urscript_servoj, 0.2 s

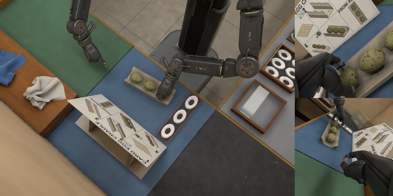R joints 62 42 -87 66 115 -48 -71, 552 -201 92, 0 0 -100, 24 97 0, 0, tips 27 66 79, 24 92 102, 5 34 54, -8 32 49, -18 31 46. L joints 35 39 -76 103 6 -69 84, 466 141 39, 0 0 -100, -99 -15 0, 39, tips 13 -11 105, 20 -63 105, 6 -63 105, -8 -36 47, -18 -35 43. Torso joints 846. Base. Camera 890 391 1419, -24 -20 -95, -64 77 1
servoj([1.0797, 0.7280, -1.5235, 1.1586, 2.0008, -0.8347, -1.2336]) # right
rq_move(255) # right
set_thumb([0.027, 0.066, 0.079]) # right
set_index([0.024, 0.092, 0.102]) # right
set_middle([0.005, 0.034, 0.054]) # right
set_ring([-0.008, 0.032, 0.049]) # right
set_little([-0.018, 0.031, 0.046]) # right
servoj([0.6091, 0.6802, -1.3300, 1.7912, 0.1053, -1.2097, 1.4607]) # left
rq_move(131) # left
set_thumb([0.013, -0.011, 0.105]) # left
set_index([0.020, -0.063, 0.105]) # left
set_middle([0.006, -0.063, 0.105]) # left
set_ring([-0.008, -0.036, 0.047]) # left
set_little([-0.018, -0.035, 0.043]) # left
set_torso([0.846])
set_base([0.000, 0.000, 0.0000])

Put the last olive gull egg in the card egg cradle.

servoj([1.0797, 0.7275, -1.5234, 1.1578, 2.0010, -0.8350, -1.2338]) # right
set_thumb([0.027, 0.066, 0.080]) # right
set_middle([0.005, 0.033, 0.054]) # right
set_little([-0.018, 0.032, 0.045]) # right
servoj([0.6090, 0.6804, -1.3297, 1.7881, 0.1059, -1.2065, 1.4601]) # left
rq_move(139) # left
set_thumb([0.013, -0.012, 0.105]) # left
set_ring([-0.008, -0.035, 0.048]) # left
set_base([0.000, 0.000, -0.0002])
